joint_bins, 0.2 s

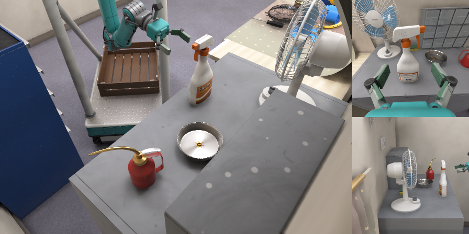R joints -28 -1 139 17 -62 -12, 753 313 1024, 70 68 -22, 70 -72 1, 96. Camera 1571 243 1541, -68 4 -73, 7 100 -1

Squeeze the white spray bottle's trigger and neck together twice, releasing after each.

done
